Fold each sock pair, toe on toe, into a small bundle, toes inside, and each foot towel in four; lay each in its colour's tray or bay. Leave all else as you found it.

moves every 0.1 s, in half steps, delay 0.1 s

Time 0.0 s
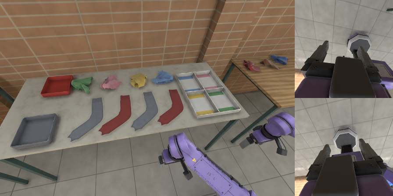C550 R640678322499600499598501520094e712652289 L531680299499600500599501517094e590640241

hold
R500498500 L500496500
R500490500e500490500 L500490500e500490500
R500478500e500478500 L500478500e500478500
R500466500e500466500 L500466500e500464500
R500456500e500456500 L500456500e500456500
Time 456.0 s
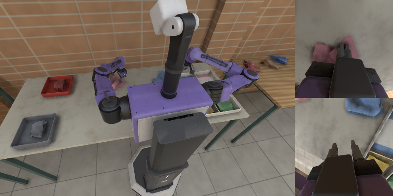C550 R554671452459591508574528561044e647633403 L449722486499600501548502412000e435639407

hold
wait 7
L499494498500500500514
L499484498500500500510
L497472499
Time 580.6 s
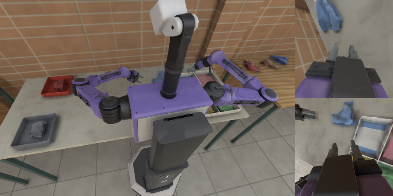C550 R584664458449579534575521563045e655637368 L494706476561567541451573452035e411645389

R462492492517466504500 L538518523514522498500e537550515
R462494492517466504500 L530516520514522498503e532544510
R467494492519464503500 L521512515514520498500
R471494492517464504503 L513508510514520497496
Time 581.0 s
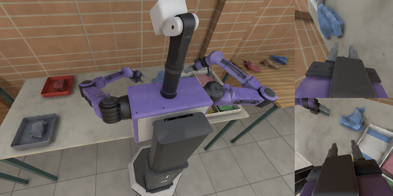C550 R576662456440574530557514581045e655637370 L501709481568563537446577467038e418654393

R477496497517466504500 L506506504
R481496497516466502497
R486498497516466502500 L500500500502502499500
R490498496516468502500
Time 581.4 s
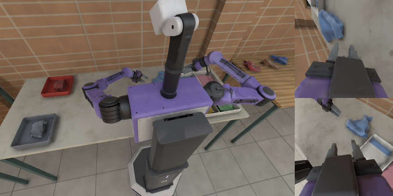C550 R572662455433570525541507591044e655638372 L503710482571561535445580475034e420657393

R495498498512478504500 L500500500
hold
hold
hold
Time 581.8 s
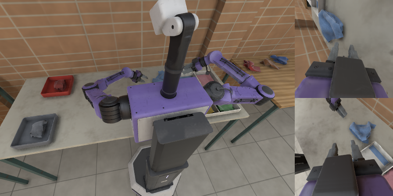C550 R571662455429567520527500596044e655638373 L503710482572560535445580476034e420657393

hold
L508500503493492509500
L518500508487482516505
L529498512483476522500
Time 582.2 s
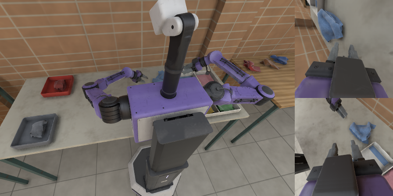C550 R571661455429567520527500596044e655638373 L503710482569563536443578473034e420656393

L533498512482474525500
L536498513482474525500
L538498514482474525500
L539500516482474525500e569456543
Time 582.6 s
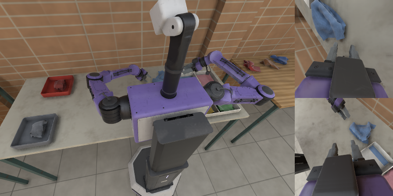C550 R571662455429567520527500596044e655638373 L509710484554575538439566456039e426645402

L539498516482474525500
L538498514482474525500
L535496516482474525500
L529498514482474525500
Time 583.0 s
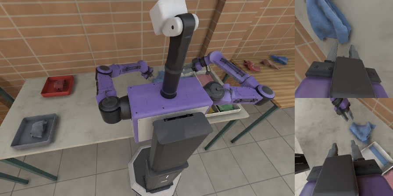C550 R571662455429567520527500596044e655638373 L516710487536586536438551440039e439637409

L522500512483474522500
L516502508487482516500
L512506508491488510500
L508514508494494507500
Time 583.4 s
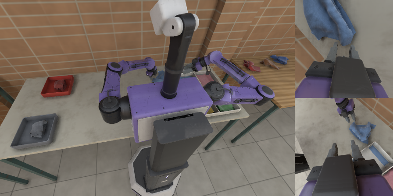C550 R571662455429567520527500596044e655638373 L520711490520593530442537427039e455634413

L506520508495496504500
L506528508495496504500
L508530510495496504500
L507530506495494504500
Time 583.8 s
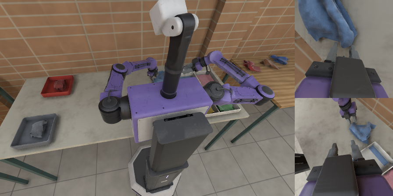C550 R571662455429567520527500596044e655638373 L521714491517594528443533425039e460637413

L504526505
L502522504499496503500
L502518504
L500512504
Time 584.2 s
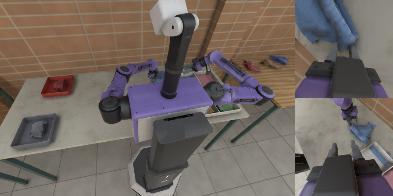C550 R571662455429567520527500596044e655638373 L522719492515595527445530422039e467641412

L501510502
hold
hold
hold
hold
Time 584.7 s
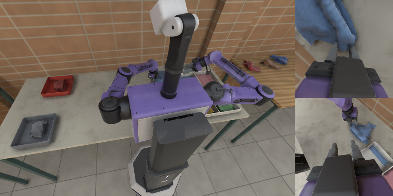C550 R571662455429567520527500596044e655638373 L522720492515595527445530422039e468642412

hold
L500504500
L500506500500500500494
hold
L501504502500500500496
L501506502
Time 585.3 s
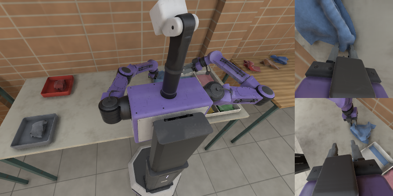C550 R571661455429567520527500596044e655638373 L522721492515595527445530422029e468642412

L501506502500500500495
hold
L501506502500500500495
L502508504
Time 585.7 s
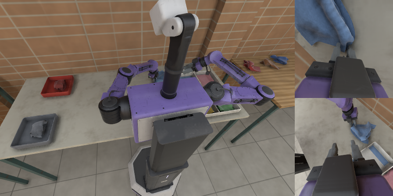C550 R571661455429567520527500596044e655638373 L522721492515595526445530422019e469642412

L502506504500500500495
L502506504
L502506504500500500495
L502506504
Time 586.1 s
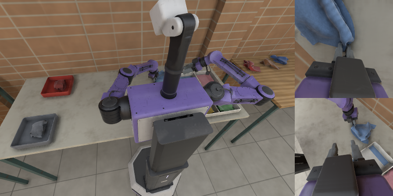C550 R571661455429567520527500596044e655638373 L522721493515595526445530422013e470643412

L503506503
hold
hold
hold
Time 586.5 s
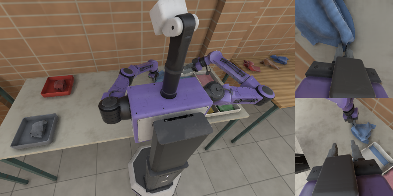C550 R571661455429567520527500596044e655638373 L523721493515595526445530422013e471643412

L501506502500500500490
hold
L501508502500500500504
L501508502501500502495
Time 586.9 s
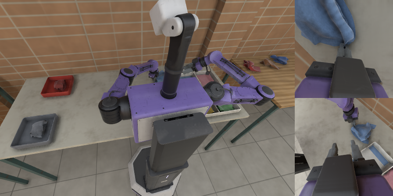C550 R571661455429567520527500596044e655638373 L523721493515595526445530422005e471643412

hold
R501502502
L502508499
hold
hold
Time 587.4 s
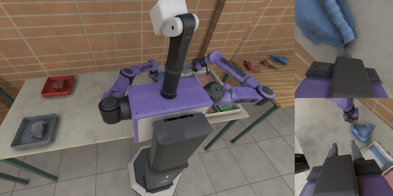C550 R571662454429567520527500596044e655638373 L523721493514595527445530422004e471644412

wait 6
L500498500
L497486499
L497474497
L496462495
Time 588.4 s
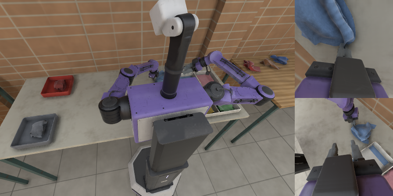C550 R571662455429567520527500596044e655638373 L523721493514595527445530422004e471643412

L495454493e469476504
L495452493e471474503
L493452494e471476503
L495452493499500498500e476470505
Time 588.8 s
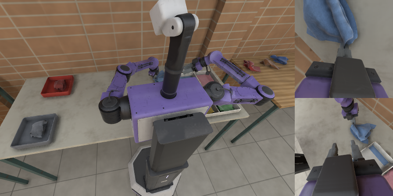C550 R571662455429567520527500596044e655638373 L522712492514595527445530422004e465637413

L495448493499498498500
L492446492500494496500
L490444491500492496500
L490442491500492496500
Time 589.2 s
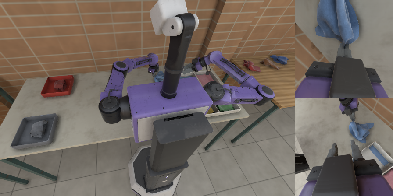C550 R571662455429567520527500596044e655638373 L521705491515595527446531422004e461632413

L487440490500492496500
L483438490501492497500e465462495
L480434489501490497500e465460493
L480430489500490496500e464462491
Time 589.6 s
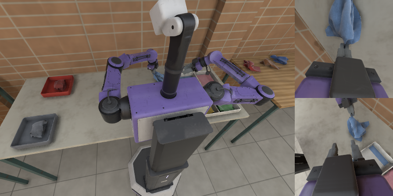C550 R571662455429567520527500596044e655638373 L519694490516594529451533419004e455625413

L479426491500490496500e468460490
L477426490500492496500
L477426490501492497500
L477424490501490497500
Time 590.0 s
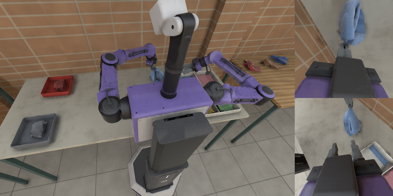C550 R571662455429567520527500596044e655638373 L515682488516594531456535417004e449618411

L478424489500490496500
L478424489500490496500e473464483
L477426490500492496500e473468483
L477426490501492497500e477468481
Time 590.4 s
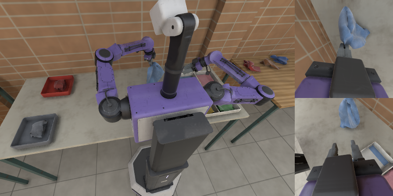C550 R571662455429567520527500596044e655638373 L511667486517593533463537415004e443609407

L476426488500492496500e476466479
L479426485502490495500e479466481
L479426485500490496500e480466478
L479426487500488496500e485466478
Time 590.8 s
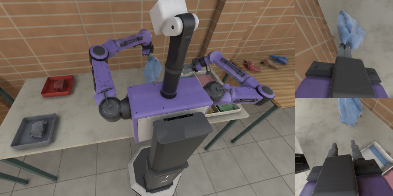C550 R571662455429567520527500596044e655638373 L507655484517592534467538414004e440604405

L478422489500488496500e487466479
L478418489500488496500e489466479
L476412488500488496500e491466478
L477410486500488496500
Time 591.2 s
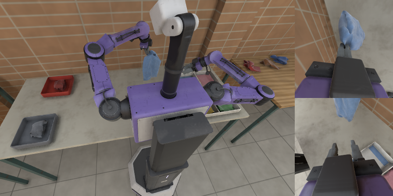C550 R571662455429567520527500596044e655638373 L503642482517592536474539412004e437598401

L478408483500488496500
L480408482500488494500
L478410483500488494500
L476414484500488496500
